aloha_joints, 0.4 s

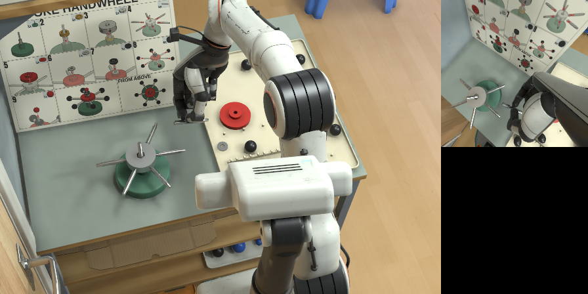R joints 1 24 95 -4 82 -32, 539 100 1008, -69 25 -68, 73 20 -66, 0, tips 24 53 154, 26 78 157, 9 63 92, -14 60 81, -31 59 74. Torso joints 540. Base. Camera -352 344 2333, 51 -19 -84, -30 -95 3
[0.021, 0.420, 1.665, -0.062, 1.424, -0.563, 0.00, 0.024, 0.053, 0.154, 0.026, 0.078, 0.157, 0.009, 0.063, 0.092, -0.014, 0.060, 0.081, -0.031, 0.059, 0.074, 0.540, 0.000, 0.000, 0.000]

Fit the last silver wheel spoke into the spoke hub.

[-0.065, 0.403, 1.663, 0.088, 1.299, -1.012, 0.00, 0.026, 0.056, 0.153, 0.027, 0.074, 0.155, 0.009, 0.063, 0.092, -0.015, 0.061, 0.081, -0.031, 0.059, 0.074, 0.540, 0.000, 0.000, 0.000]
